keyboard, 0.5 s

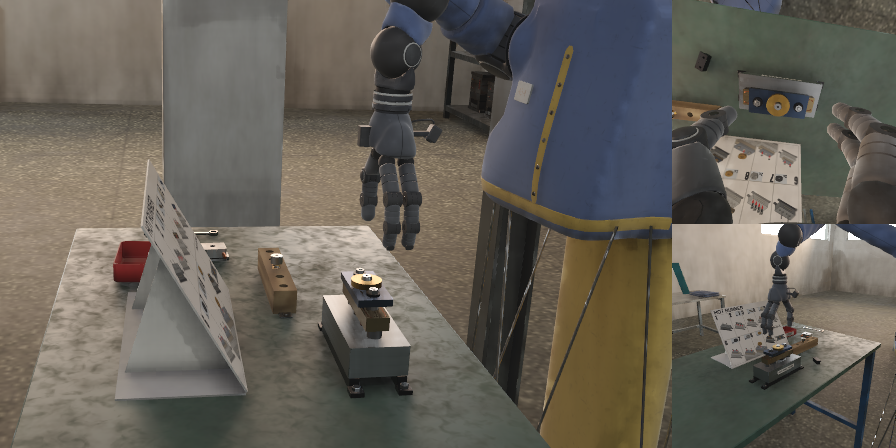R 94 364 1246, 0 100 0, 28 0 -96, 126, tips 0 -75 177, 15 73 178, -15 73 178. Base. Camera 604, 2 29 96, 100 -5 0

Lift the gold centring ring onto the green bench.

> a10 f39 w6 k1 q47 l1 x39 thumb 0 8 0 index 0 -19 0 middle 0 -19 0
